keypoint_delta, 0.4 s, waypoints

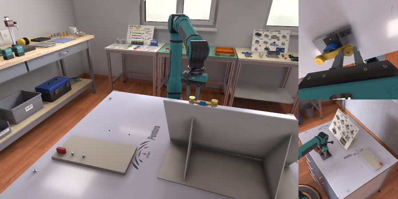R 208 430 840, 0 100 -1, -91 0 42, 29. Base. Camera 520, 0 47 88, 100 0 0

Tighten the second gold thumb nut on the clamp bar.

R500500500459500483541500518 B500500500
